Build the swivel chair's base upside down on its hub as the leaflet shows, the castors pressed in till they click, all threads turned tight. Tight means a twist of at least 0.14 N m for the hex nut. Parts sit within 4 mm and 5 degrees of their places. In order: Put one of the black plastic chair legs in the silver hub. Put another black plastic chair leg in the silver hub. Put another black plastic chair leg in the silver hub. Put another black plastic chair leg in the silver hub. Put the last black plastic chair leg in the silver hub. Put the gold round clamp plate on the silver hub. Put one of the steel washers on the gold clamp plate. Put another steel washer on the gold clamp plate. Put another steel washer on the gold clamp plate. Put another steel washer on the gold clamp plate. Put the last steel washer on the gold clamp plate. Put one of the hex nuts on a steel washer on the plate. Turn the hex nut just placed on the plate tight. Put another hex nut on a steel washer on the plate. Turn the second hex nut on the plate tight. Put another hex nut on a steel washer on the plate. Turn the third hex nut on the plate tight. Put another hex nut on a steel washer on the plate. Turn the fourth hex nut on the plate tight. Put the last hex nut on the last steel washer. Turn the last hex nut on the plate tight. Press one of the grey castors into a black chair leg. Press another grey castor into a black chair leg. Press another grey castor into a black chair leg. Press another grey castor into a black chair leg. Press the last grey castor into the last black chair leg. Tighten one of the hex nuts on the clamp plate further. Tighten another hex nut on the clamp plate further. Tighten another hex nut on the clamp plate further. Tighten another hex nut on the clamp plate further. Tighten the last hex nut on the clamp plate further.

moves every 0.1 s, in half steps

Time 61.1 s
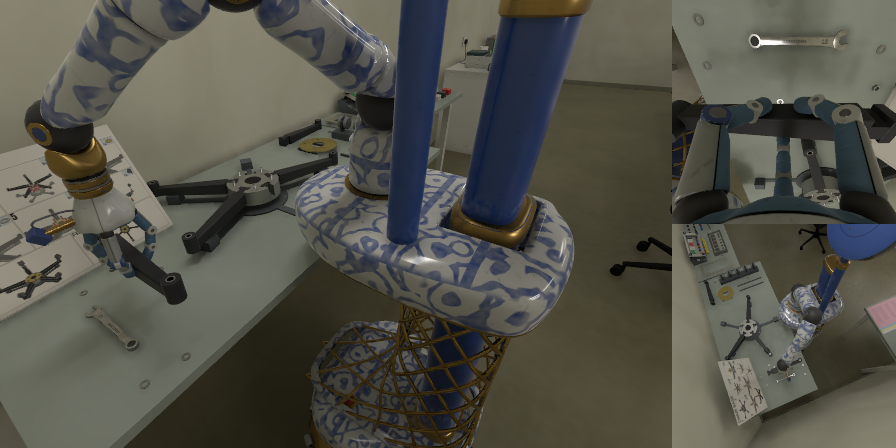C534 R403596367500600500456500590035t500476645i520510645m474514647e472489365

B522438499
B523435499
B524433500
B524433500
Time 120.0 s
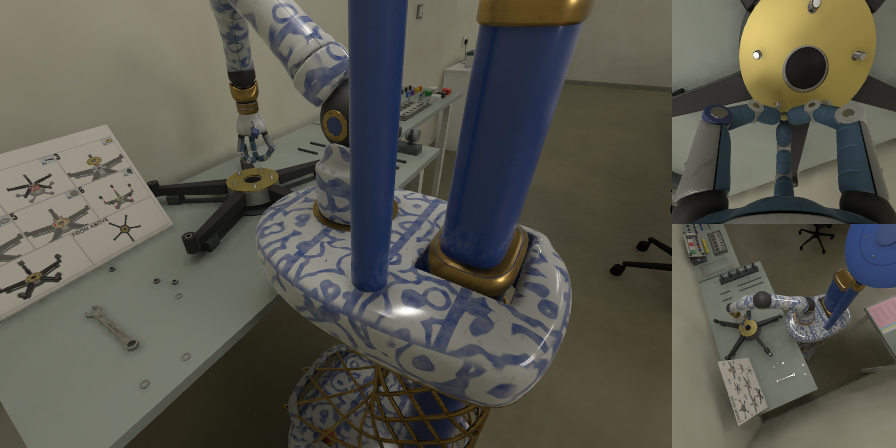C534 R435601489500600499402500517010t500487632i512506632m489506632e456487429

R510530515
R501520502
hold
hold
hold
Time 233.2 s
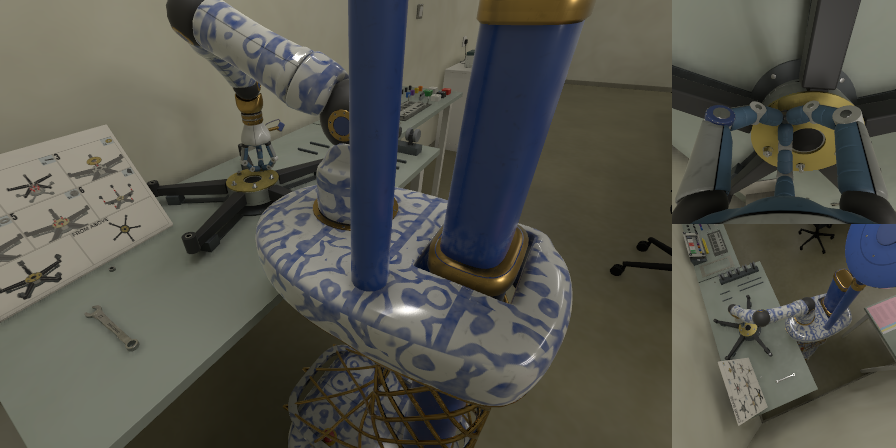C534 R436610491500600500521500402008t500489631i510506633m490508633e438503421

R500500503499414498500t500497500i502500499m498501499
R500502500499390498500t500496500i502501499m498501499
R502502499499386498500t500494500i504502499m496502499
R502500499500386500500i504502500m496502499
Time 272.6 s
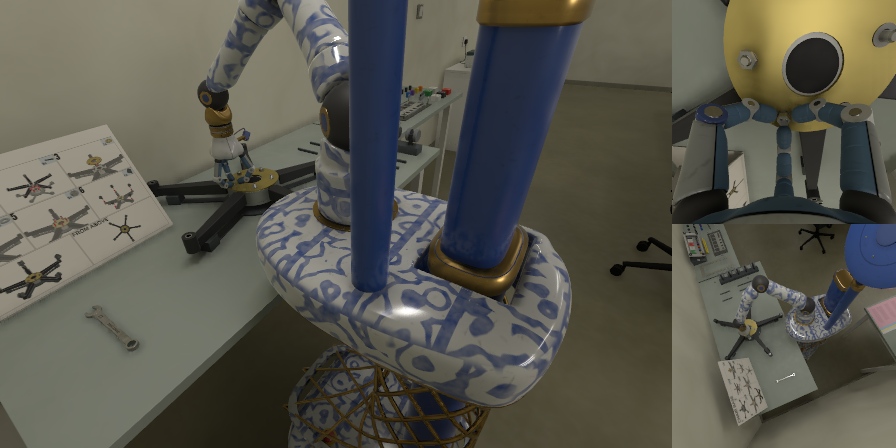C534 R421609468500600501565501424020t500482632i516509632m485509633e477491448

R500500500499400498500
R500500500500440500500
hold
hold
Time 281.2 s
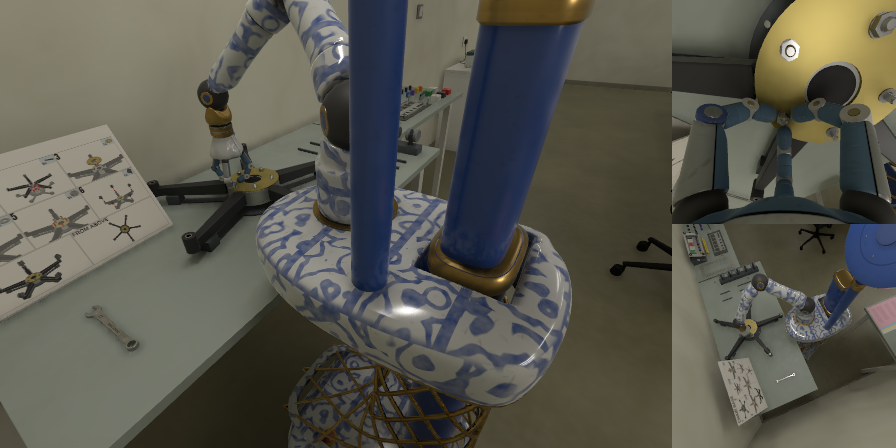C534 R421610468500600500592500461020t500482633i515509633m484510632e480493451

hold
R500500500
Rt500504500i496498500m503498501
Rt500505500i495497500
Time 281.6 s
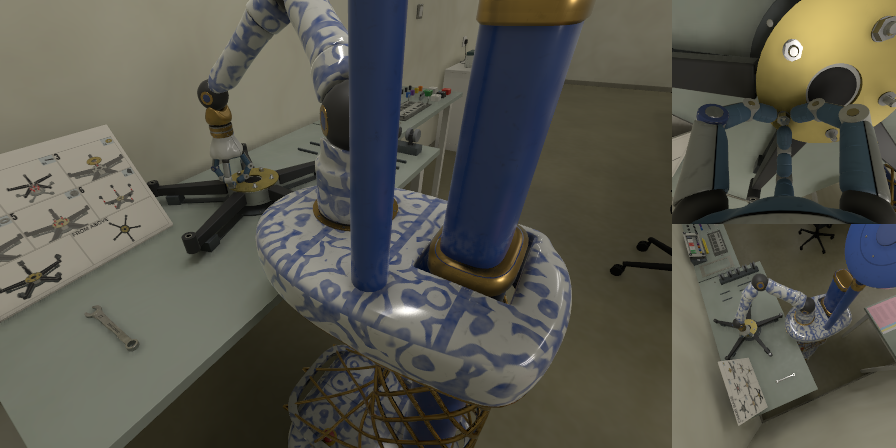C534 R421610468500600500592500462019t500483633i515508633m485509632e480494451

Rt500505500m504497500
Rt500505500i495497500m505497500
Rt500499500i499500500m505497500
Rt500501498i497498497m502498498
Rt500511491i484491486m514491487
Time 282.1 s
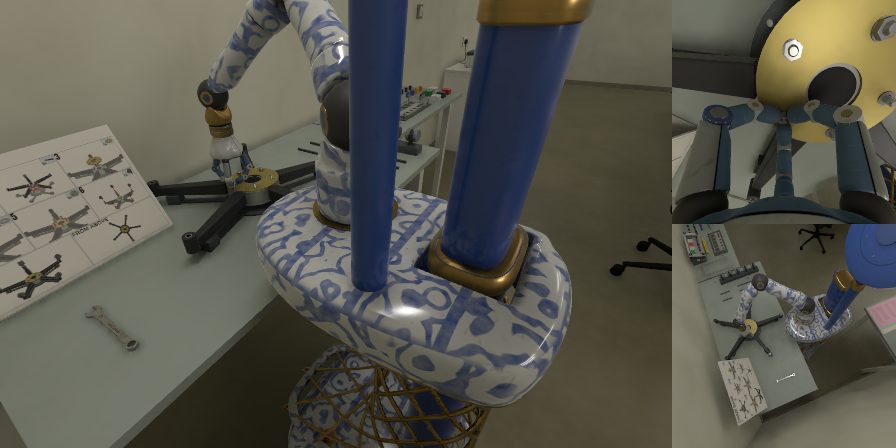C534 R421609468500600500592500461011t500486633i511506634m489507634e480493451

Rt500519485i476487476m522487477
R499500498500512500500t500517488i478487479
R499498498500550500500m522489479
R499498498501586502500t500516488i479485478m523489478
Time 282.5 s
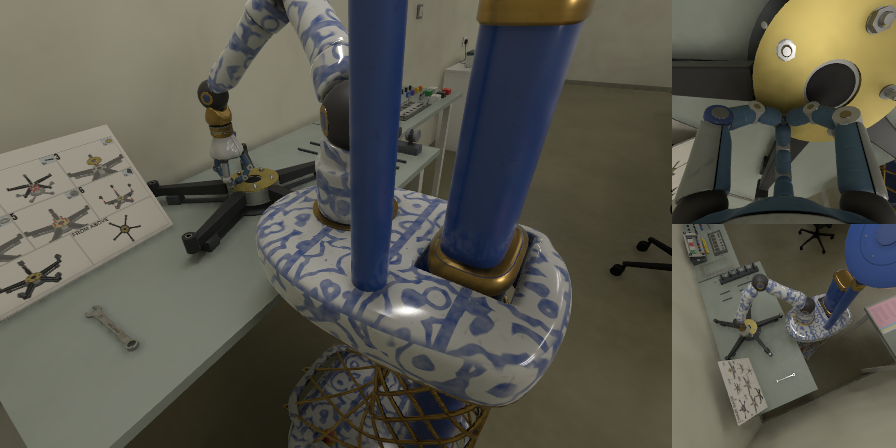C534 R421610468500600500589500455008t500488631i509507632m489505632e479493450

R500498500501604502500t500519485i476484474m525487474
R500498500500608500500t500521483i474483470m527486470
R500498500500606500500t500522481i473482467m529485467
R500498500500606500500
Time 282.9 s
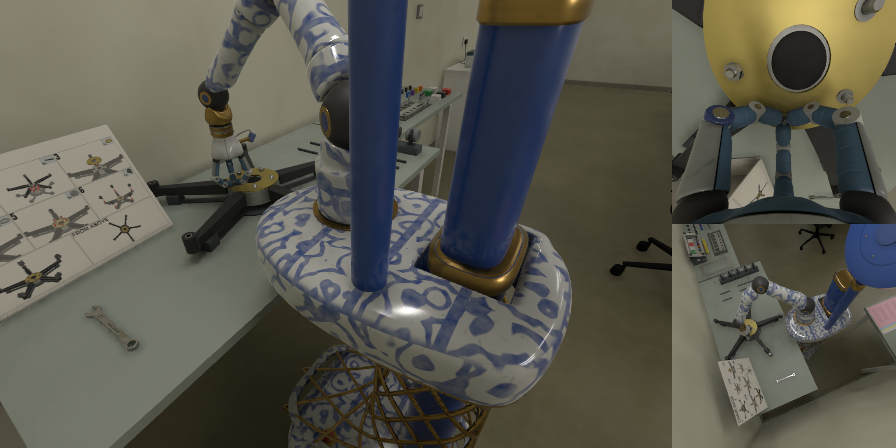C534 R421610468500600500526500404007t500489632i509507632m489506632e474489445

R500498500500606500500
R500498500500606500500
R498498501501606502500
R498498501501606502500
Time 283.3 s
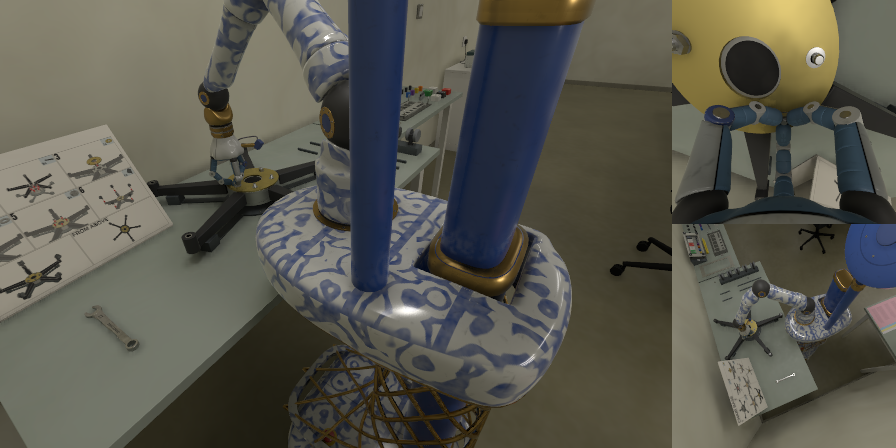C534 R421610468500600500451500413007t500489632i509507632m489506633e469487440

R498498501500604500500
R498498501500604500500
R498496501500606500500
R500496503501606502500i473481466m529486466
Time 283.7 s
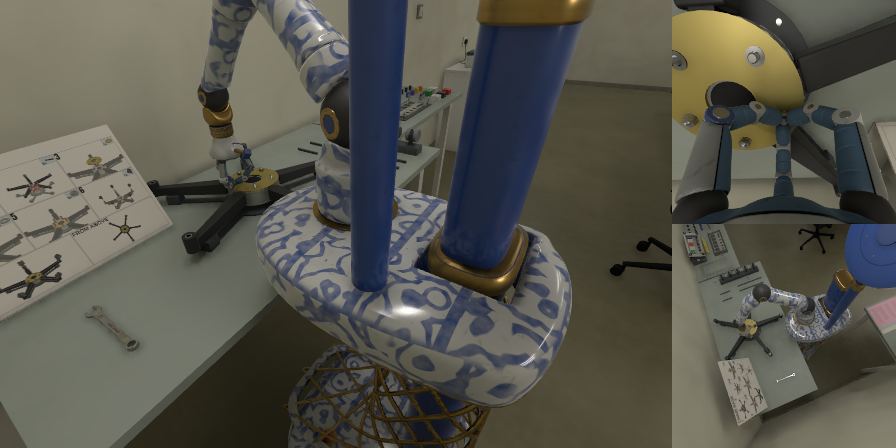C534 R421610468500600500404500471007t500489632i509507633m489506633e463486434

R500496503501606502500
R500496503501606502500
R500496503500604500500
R500496503500604500500
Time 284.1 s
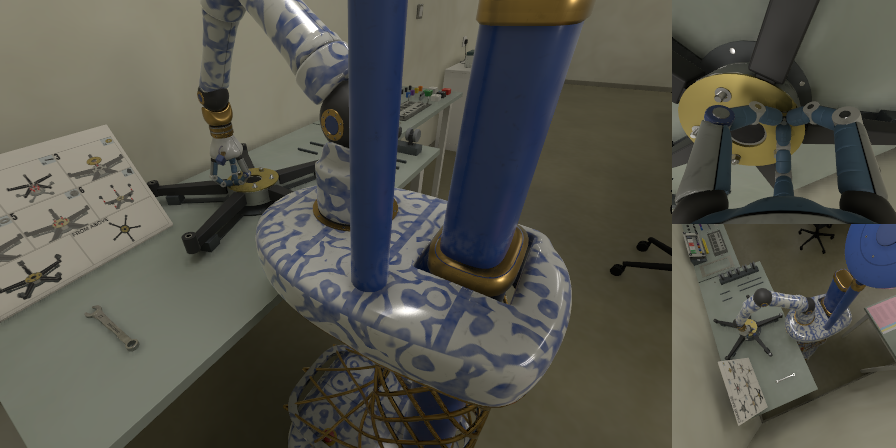C534 R421610468500600500407500537007t500489632i509507633m489506633e458485429

R501496504501604502500
R501496504501606502500
R501496504501606502500
R501496504501594502500t500515488i480486479m522490479
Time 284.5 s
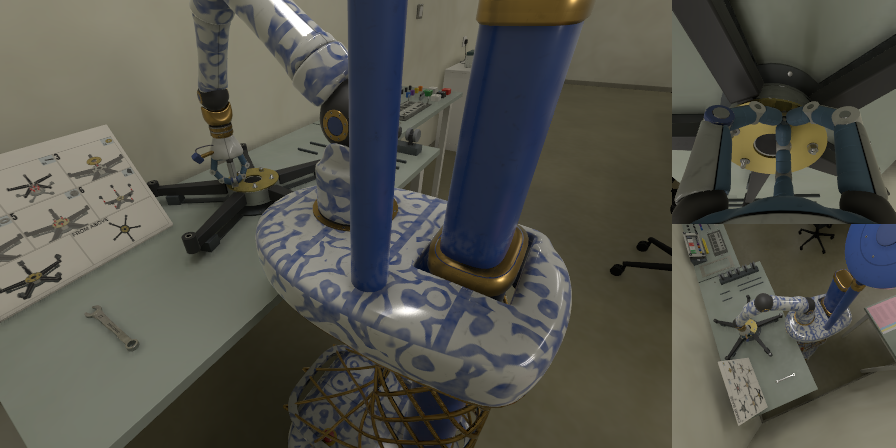C534 R420610468500600500467500595007t500489632i509507633m489506633e453486424

R502496503500560500500t500504497i495496496m506497496
R502496503500526500500t500499500i500501500m499500500
Rt500499500i501501500m499501500
Rt500498499i502502500m497502500
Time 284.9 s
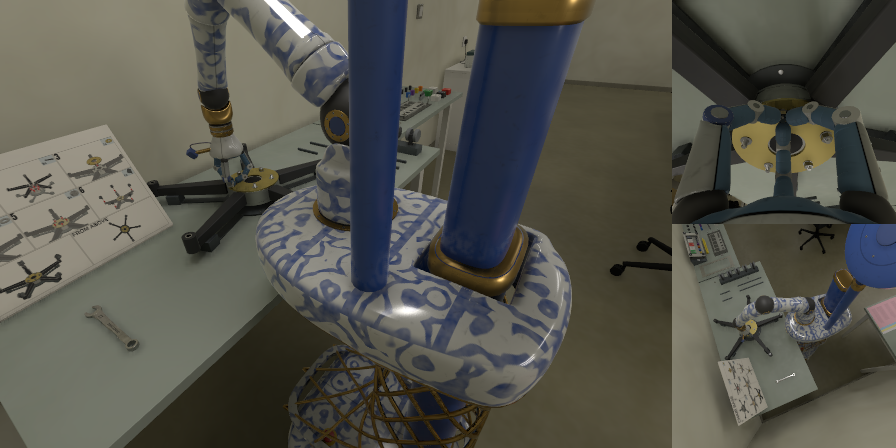C534 R420609468499600500495500600008t500487633i509507633m489505632e451486422

Rt500498499i503502500
Rt500495499i506503500m496503500
Rt500496500i505502500
hold
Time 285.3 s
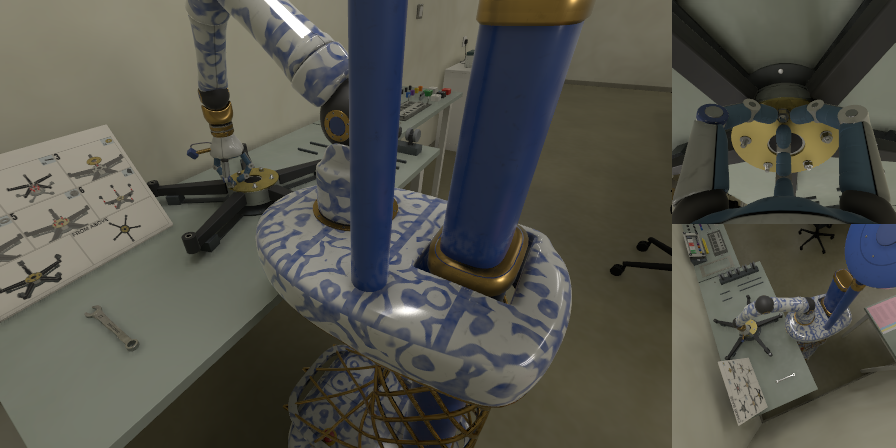C534 R421610468500600500495500600018t500483632i514509633m485508633e451486422

hold
R500502497t500500501
R499504496i500499500
R499504496500494500500
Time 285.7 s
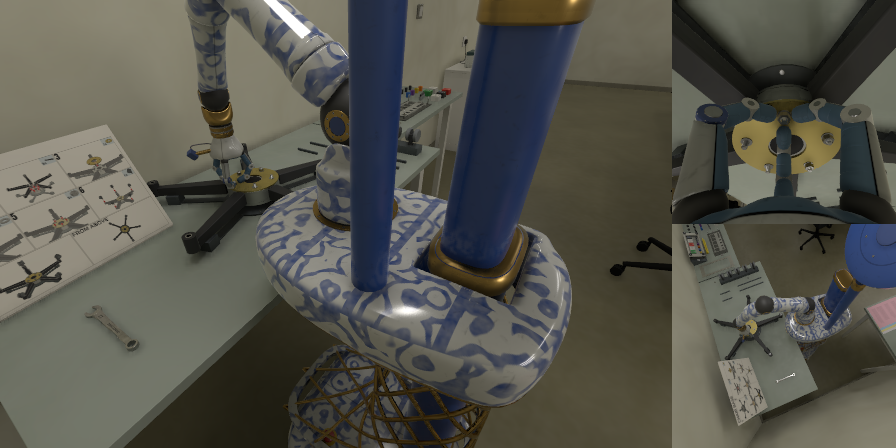C534 R421610468500600500494500600020t500482633i515510633m484509633e451486422

R499500498500492500500
hold
R500500500500498500500
Rt500501500i499499500m501500500
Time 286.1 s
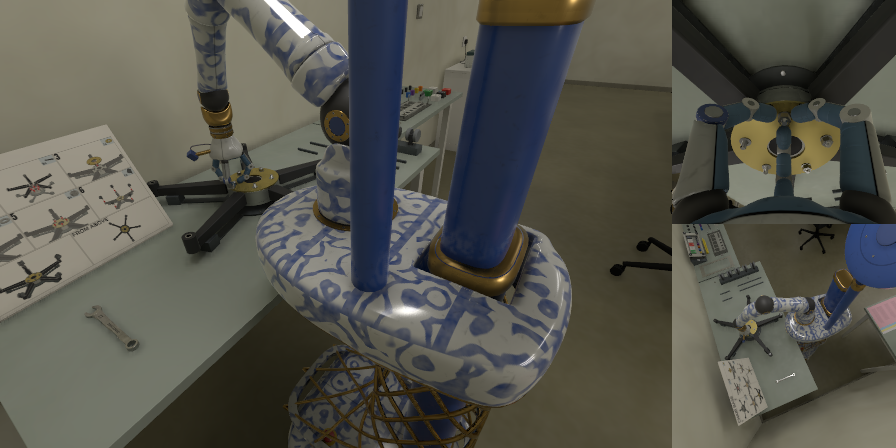C534 R420610467500600500490500600020t500482633i515509633m484509633e451486422

Rt500505500i496498500m504498500
hold
Rt500505500i495498500m504497500
Rt500505500i495497500m504497500
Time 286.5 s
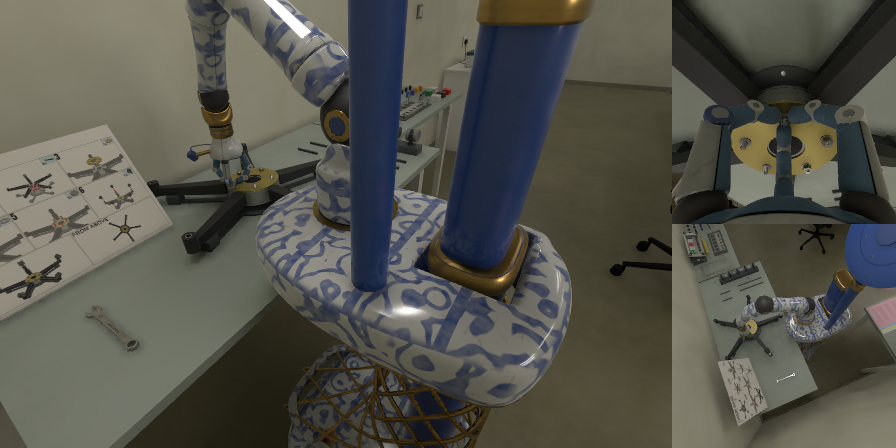C534 R420610467500600500490500600011t500487633i512507633m488507633e451486422

Rt500505500i499500500m500500499
Rt500505495i491495493m509495493
Rt500514487i480488480m521489481
R501500502t500521479i472483466m528484469
R500498500500510500500t500521480i472484466m529484468
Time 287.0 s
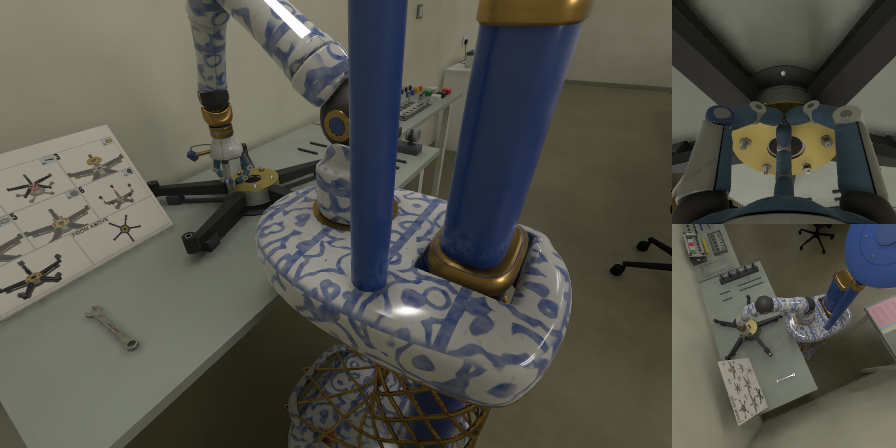C534 R420610467500600500490500600007t500490632i510506632m489506632e451486422

R500498500500526500500
R500498500500534500500
R501498502500536500500
R501498502500538500500
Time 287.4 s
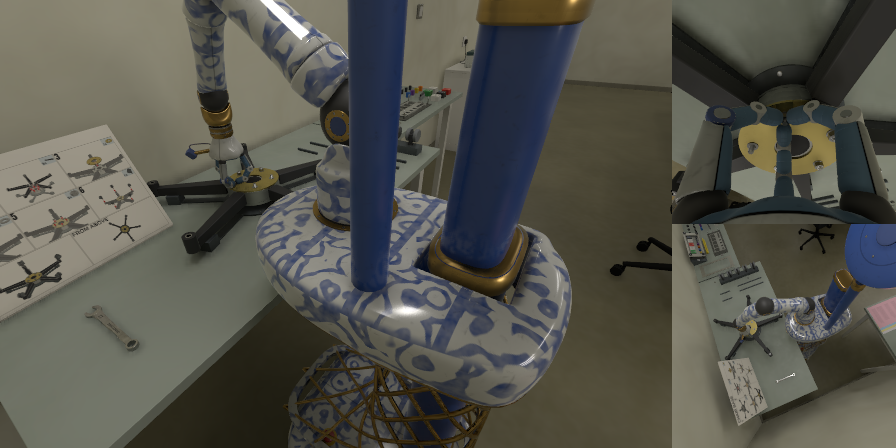C534 R420610467500600500508500600007t500490632i510506632m489507632e450487421

R501498502501538502500
R500498500501530502500
R500498500500520500500
R501498502500512500500
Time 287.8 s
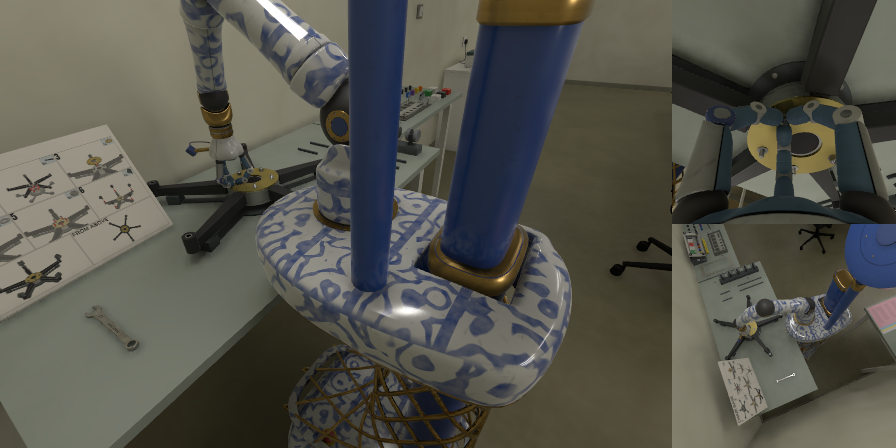C534 R420610467500600500533500594007t500490632i510506632m489507632e448487419

hold
hold
R501498502500518500500
R500498500500536500500
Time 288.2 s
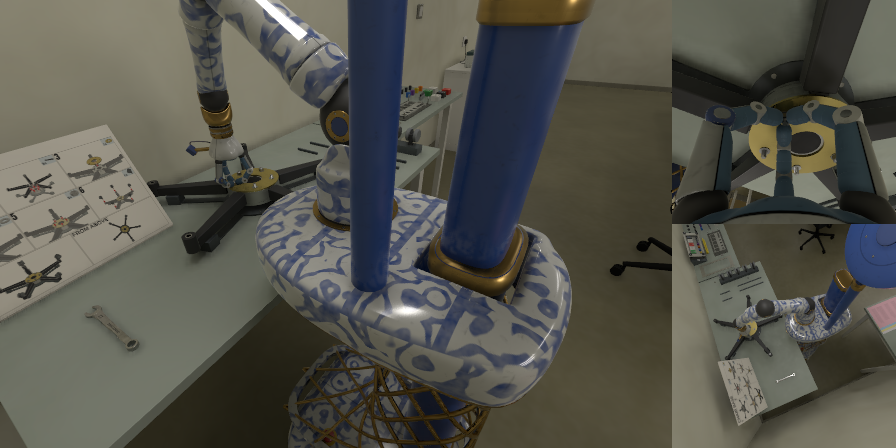C534 R420610467500600500539500592007t500490632i510506632m489506632e448488419

R502498499500544500500
R503498500500546500500
R503498500500546500500
R503498500501542502500
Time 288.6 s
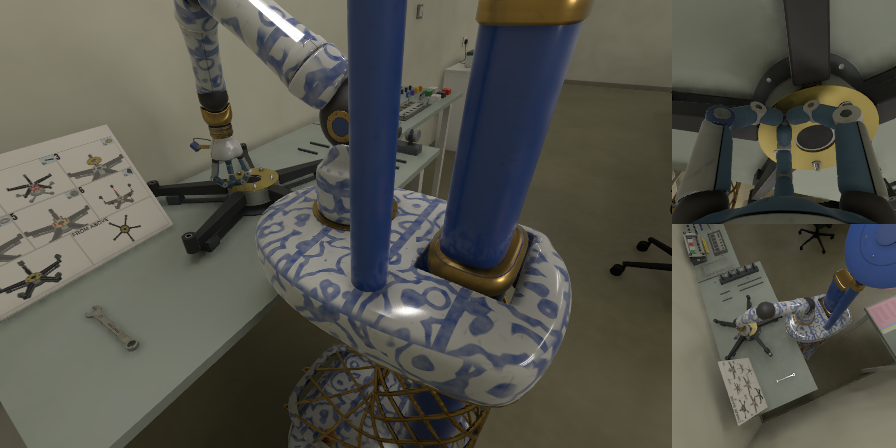C534 R420610468500600500566500575007t500490632i511506633m489507632e446489416

R502498499501532502500
R502498499500522500500
R501498502500512500500
hold
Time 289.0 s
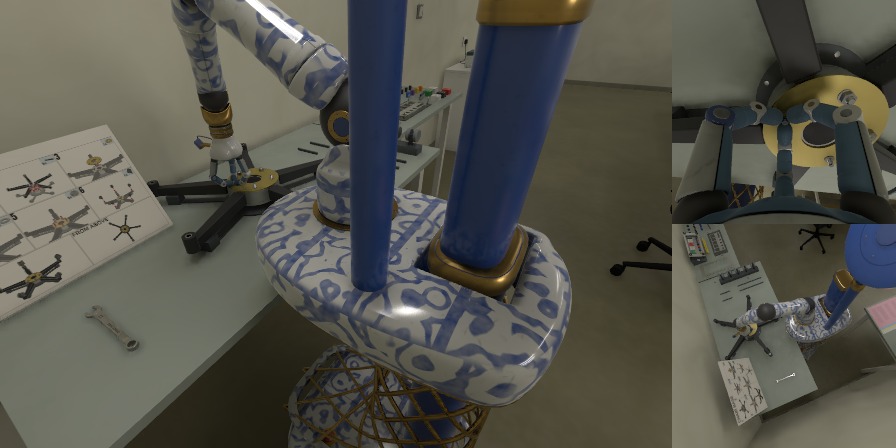C534 R420610468500600500577500563008t500489632i512506633m490507632e445489415

Ri470485465
hold
R500498500500504500500
R500498500500512500500
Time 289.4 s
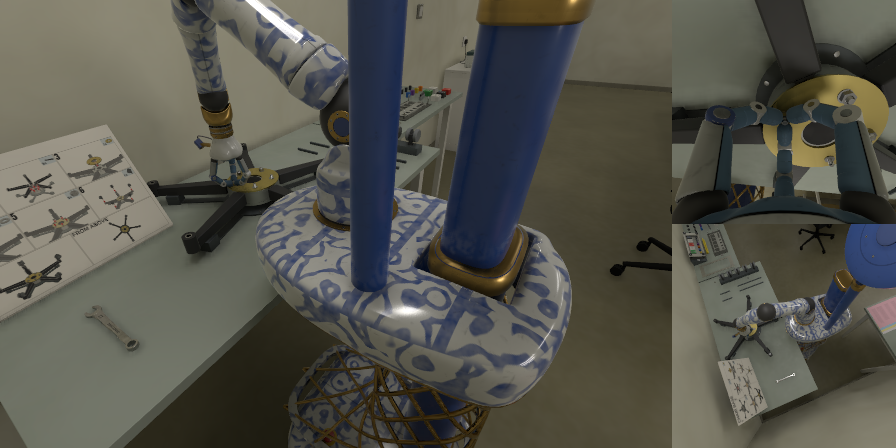C534 R420610468500600500578500563008t500489632i511506633m490507632e445489415

R500498500500520500500
R500498500500522500500
R501498502500518500500
Ri469486464m527482468
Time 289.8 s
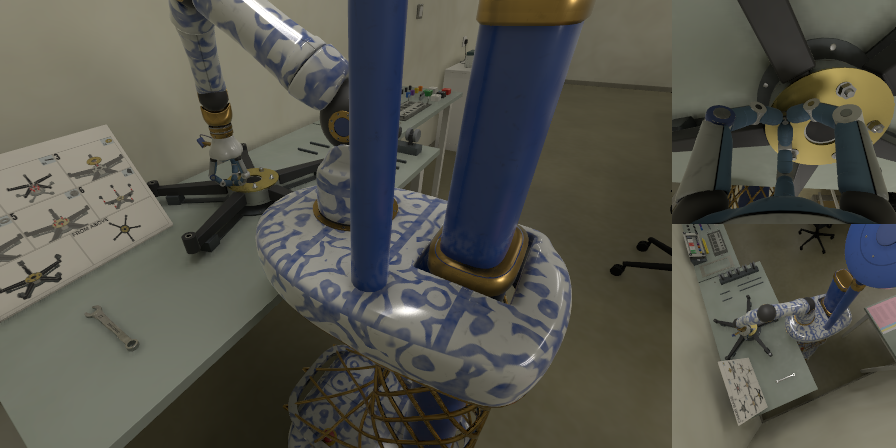C534 R420610467500600501584500554008t500489633i512505633m490507632e444489414

R501500502500506500500
hold
hold
Rt500517485i474488474m522485477
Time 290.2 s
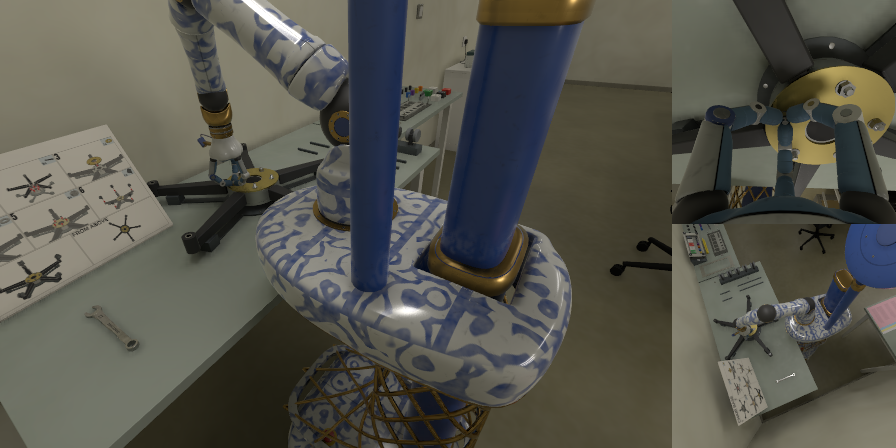C534 R420610468500600501586500551008t500489633i512505633m490507633e444489414

Rt500506496i489495493m509494494
R500498500t500499500i500500501m500500501
Rt500499500i501501500m499501500
Rt500498500i502502500m498501500
Rt500497499i502502499m498501499
Rt500494499i504503499m495503499
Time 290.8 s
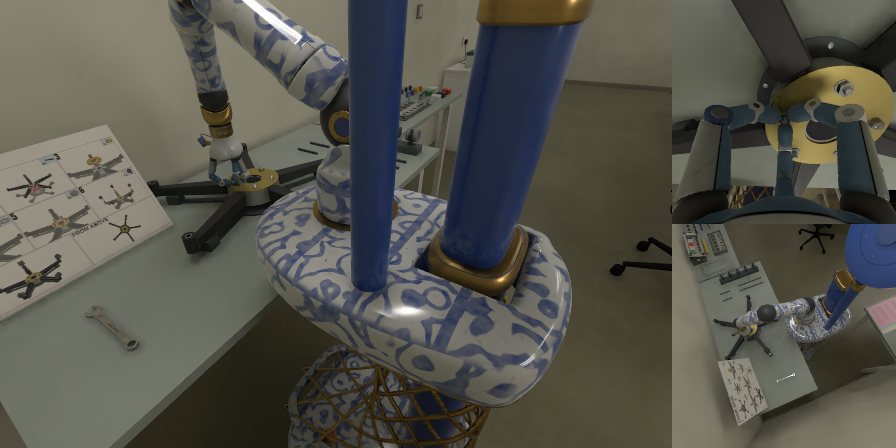C534 R420610468500600501586500551012t500487633i513506633m488508633e444489414

Rt500495500m496502500
Ri502502500m497500500
Ri500501500
hold
hold
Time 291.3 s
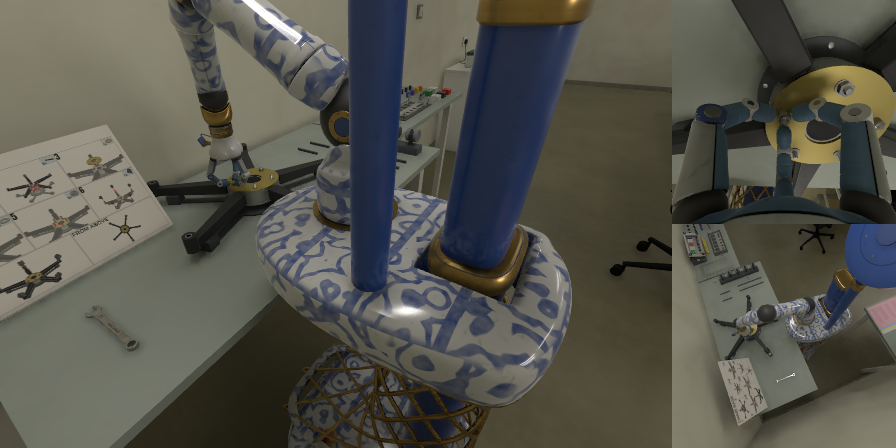C534 R420610468500600501586500551020t500482633i516509633m484509633e444489414

R502490499
R502480499
R500468500
R501462502
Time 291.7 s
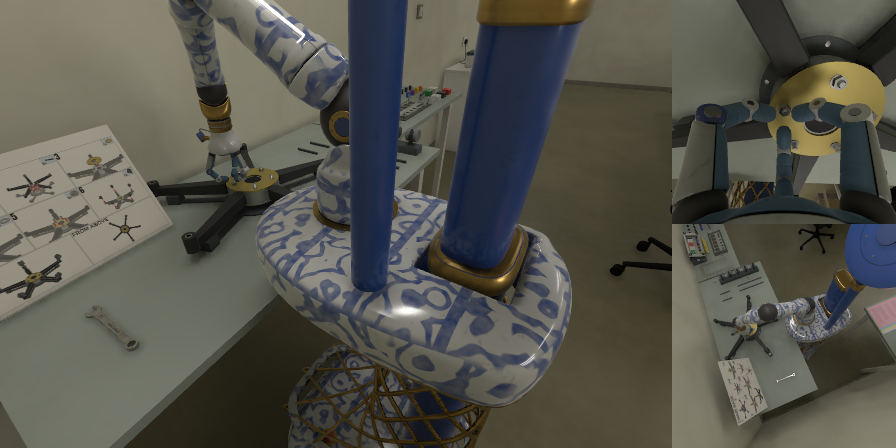C534 R420606467500600501586500551020t500482633i516509633m484509633e445487413

R501468502
R500478500
hold
R500496500
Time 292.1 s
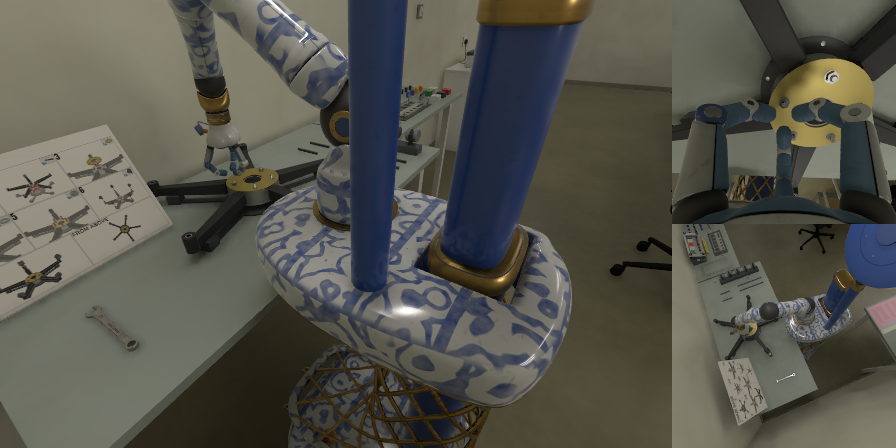C534 R421601468500600501586500551020t500482633i516509633m484509633e447485411

R500498500
hold
hold
B499495500
B498485500
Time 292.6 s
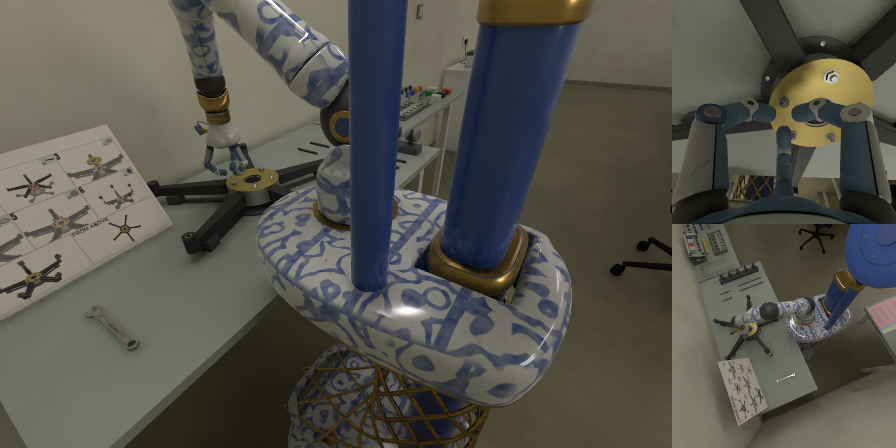C534 R421601468500600501586500551020t500482633i516509633m484509633e447485411

B497474500
B496464500
B494457500
B493452500
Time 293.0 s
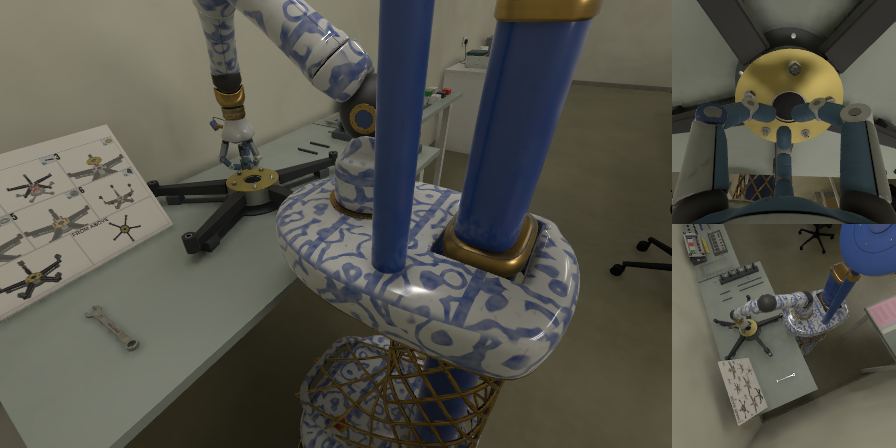C534 R430601478500600501586500551020t500482633i516509633m484509633e456485422

B493449499
B494449499
B494450500
B494455500
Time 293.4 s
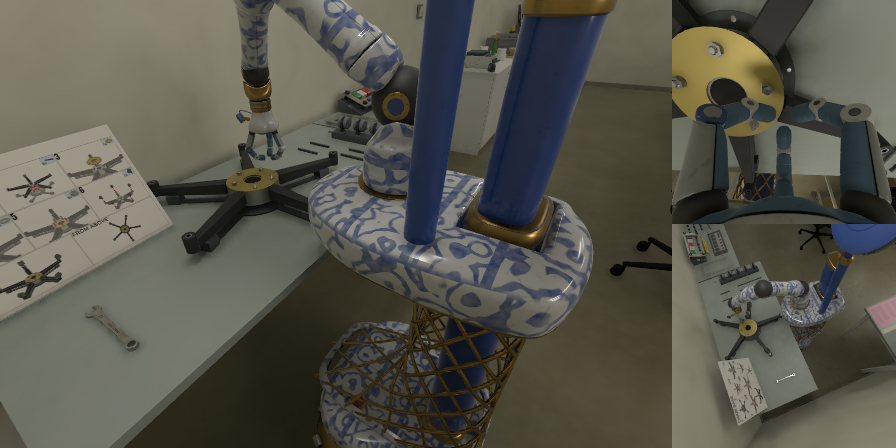C534 R443601492500600501586500550020t500482633i516509633m484509633e471485438

B495462500
B496471499
B497480500
B499490500
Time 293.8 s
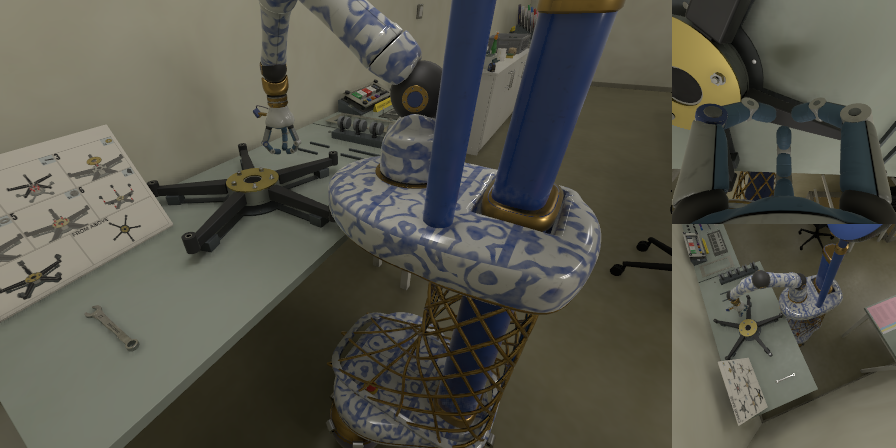C534 R454601504500600500586500550020t500482633i516509633m484509633e480485447

B503493500
B511487500
B519476500
B526466500
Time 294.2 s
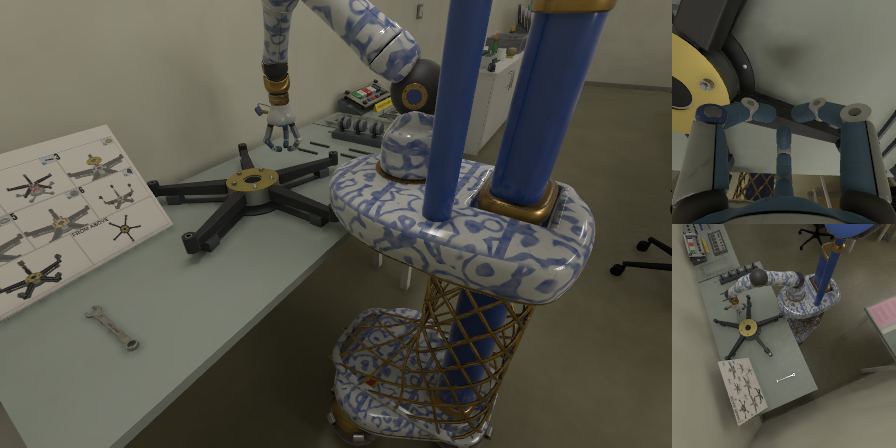C534 R454601511500600501586500550020t500482633i516509633m484509633e480485454

B532458500
B536452500
B538449500
B539449500
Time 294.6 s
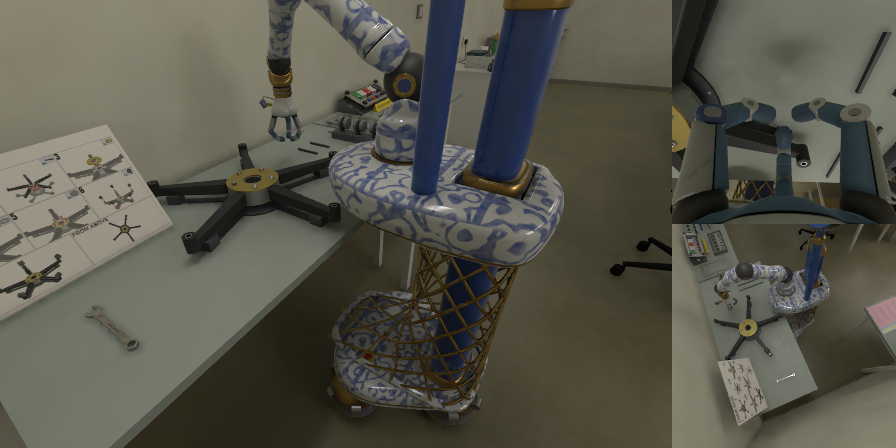C534 R454601532500600501586500550020t500482633i516509633m484509633e479485478

B537451500
B534456500
B529462500
B522471500
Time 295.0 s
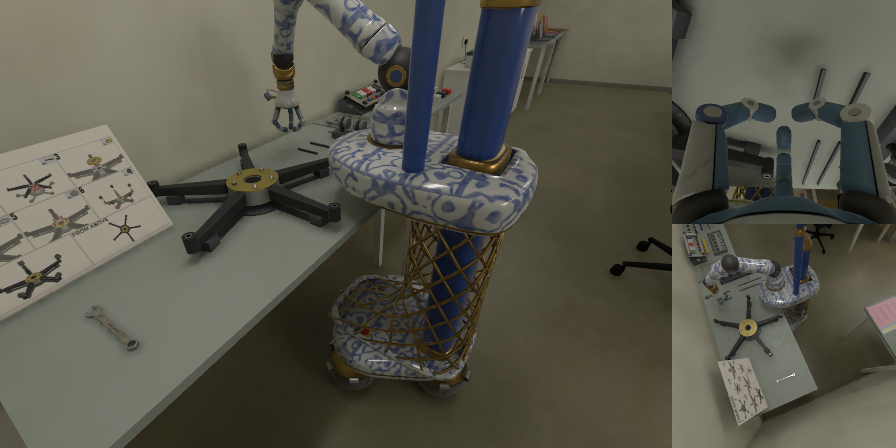C534 R453601559500600500586500550020t500482633i516509633m484509633e479485502

B514482500
B506492500
hold
hold
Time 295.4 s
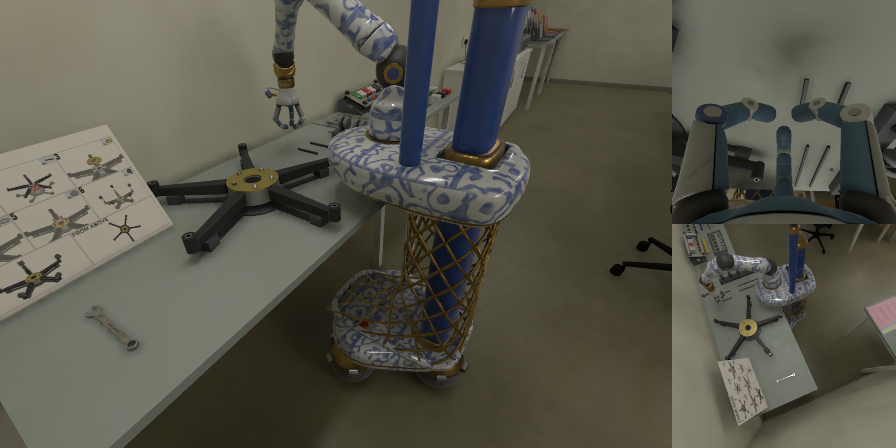C534 R452601565500600501586500550020t500482633i516509633m484509633e478485508

hold
hold
R505488511500484500500t500498500i501501500m499501500
R513476522500464500500
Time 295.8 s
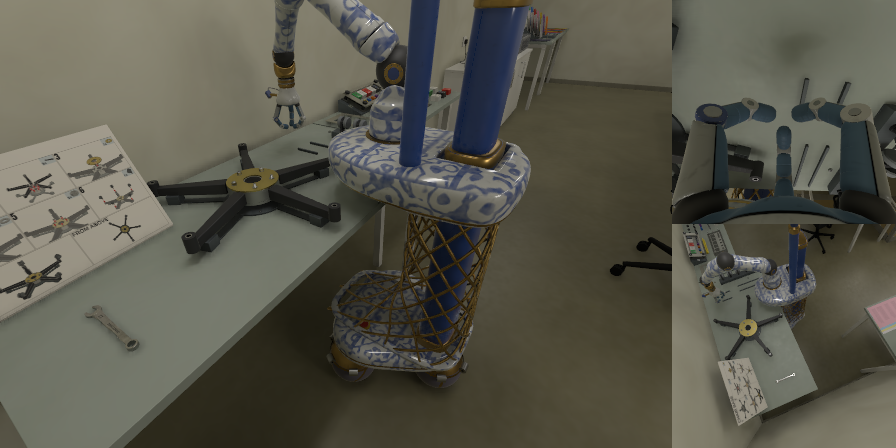C534 R453600566500600501584500554021t500481633i516509633m484509633e479484509

R526478547500442500500t500499500
R537490569499424498500
R544500586499410498500
R549508593500402500500
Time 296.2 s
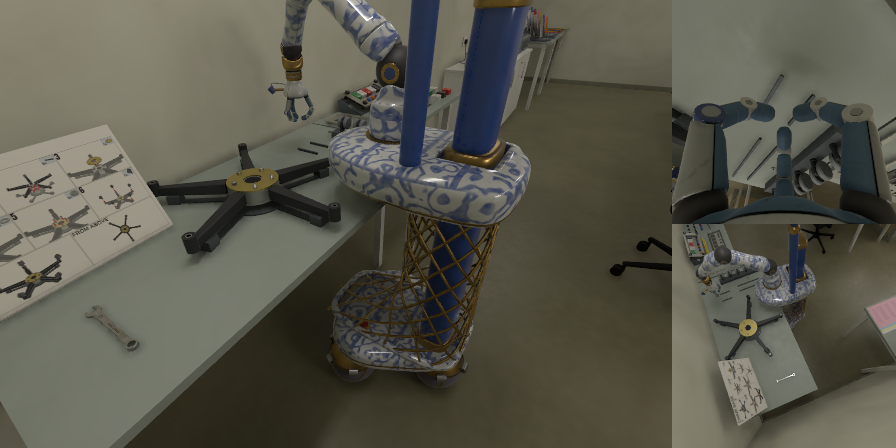C534 R460598579500600500546500589023t500480633i517510633m483510633e486484520

R550514595500400500500
R550516595502400499500
R547520594502400499500
R547520594500400500500
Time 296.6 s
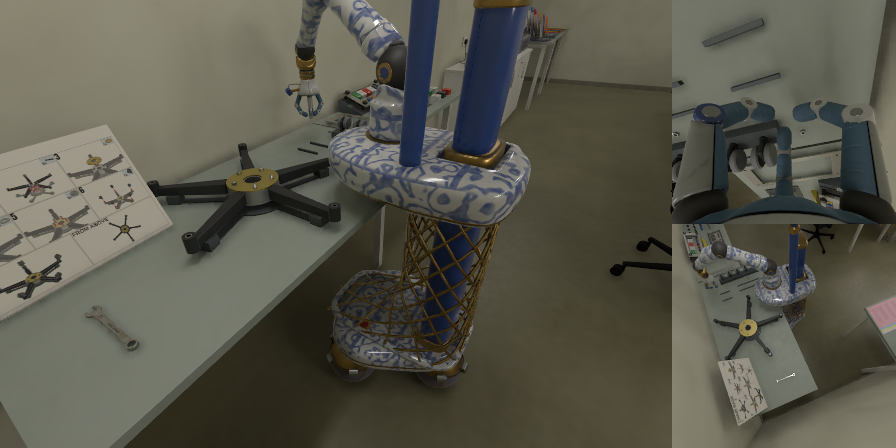C534 R470601599500600500476500597023t500480633i517510633m483510633e495491536

R549524593500400500500
R549528593500400500500
R548534591500398500500
R544540586500402500500
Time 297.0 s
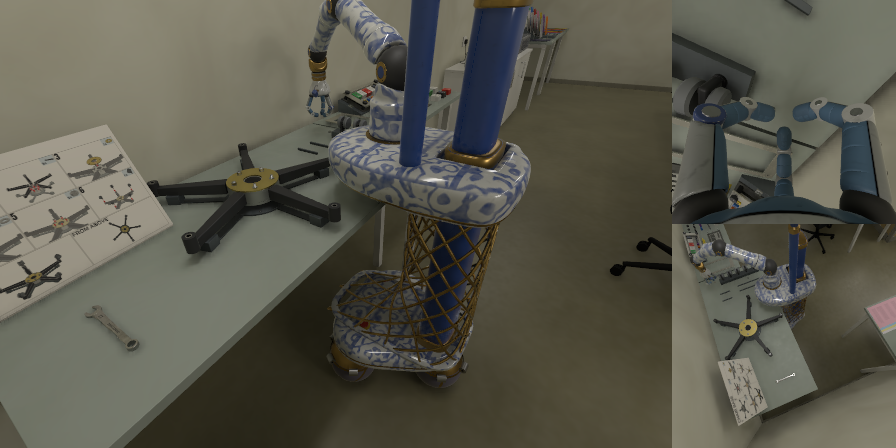C534 R481607618500600499417501556023t500480633i517510633m483510633e505505552

R534548564502416499500
R522554541503436500500
R509550520501464502500
R502538506500486500500
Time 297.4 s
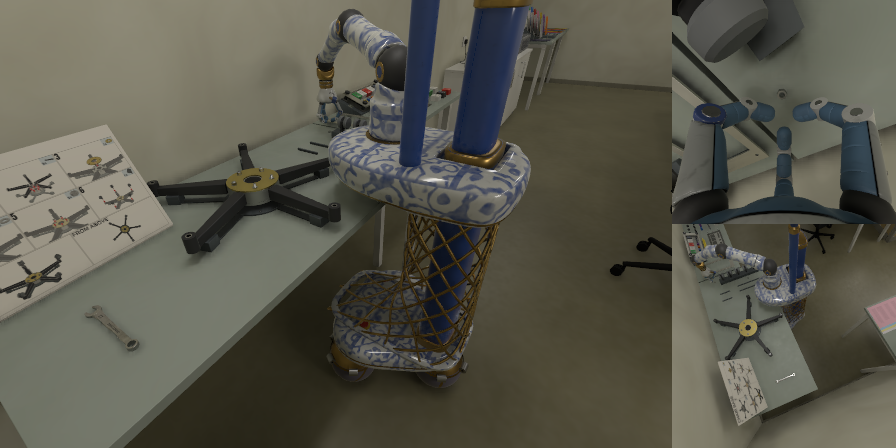C534 R486616628500600499401500514023t500480633i517510633m483510633e511520559

R498520501
R497506500
hold
hold
